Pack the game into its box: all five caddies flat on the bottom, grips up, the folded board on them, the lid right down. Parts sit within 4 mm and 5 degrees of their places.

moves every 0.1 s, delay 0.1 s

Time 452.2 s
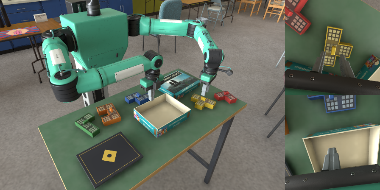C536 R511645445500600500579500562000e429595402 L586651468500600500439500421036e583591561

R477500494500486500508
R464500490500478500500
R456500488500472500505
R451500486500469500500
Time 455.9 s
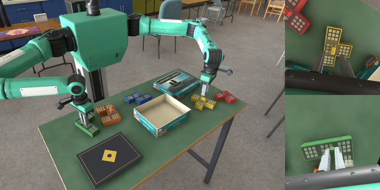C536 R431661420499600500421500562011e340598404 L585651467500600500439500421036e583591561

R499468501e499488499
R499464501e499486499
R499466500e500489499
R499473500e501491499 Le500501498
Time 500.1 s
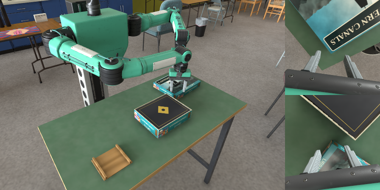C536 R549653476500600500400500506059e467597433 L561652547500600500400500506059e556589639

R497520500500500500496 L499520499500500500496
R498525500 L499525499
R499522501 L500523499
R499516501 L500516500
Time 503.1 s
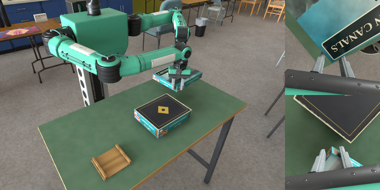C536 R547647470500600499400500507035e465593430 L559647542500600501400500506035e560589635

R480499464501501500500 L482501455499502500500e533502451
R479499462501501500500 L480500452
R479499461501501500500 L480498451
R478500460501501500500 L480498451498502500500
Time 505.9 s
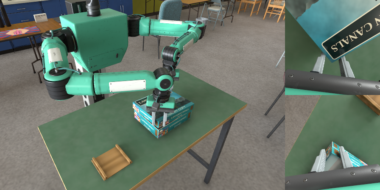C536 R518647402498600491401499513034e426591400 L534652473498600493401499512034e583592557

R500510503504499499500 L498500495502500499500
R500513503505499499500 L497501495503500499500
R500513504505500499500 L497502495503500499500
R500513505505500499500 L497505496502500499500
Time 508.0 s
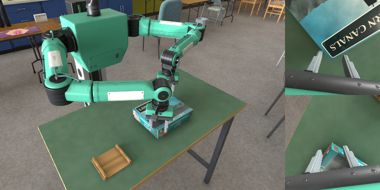C536 R517654402500600500401500513053e424596400 L534653472500600500401500512053e582592551

R497459489e500481499 L502460512
R496466489 L502466512500500500503
R497473491 L501474510
R497485495 L501484507
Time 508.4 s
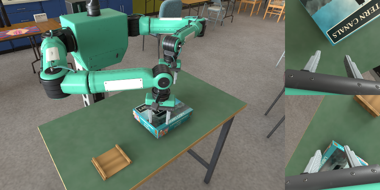C536 R517637398500600500401500513058e423588399 L535637476500600500401500512060e582584556

hold
R498498500500500500505
hold
R499499500500500500497
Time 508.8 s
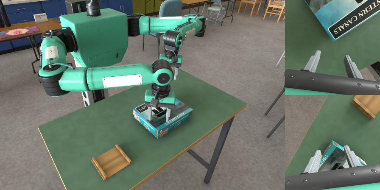C536 R516633397500600500401500513063e423586399 L536633477500600500401500512060e582583558

hold
hold
hold
hold
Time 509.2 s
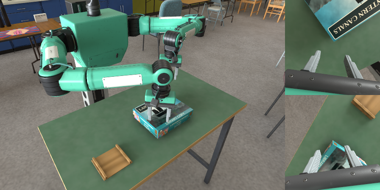C536 R516633396500600500401500513060e423586399 L535633478500600500401500512060e582583558

hold
hold
hold
hold
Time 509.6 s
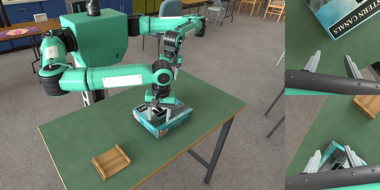C536 R516633396500600500401500513060e423586399 L535633478500600500401500512060e582583558

hold
hold
hold
hold
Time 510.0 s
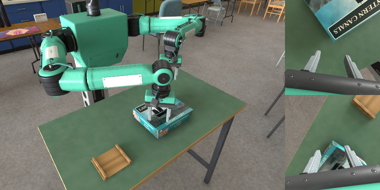C536 R516633396500600500401500513060e423586399 L535633478500600500401500512060e582583558

done
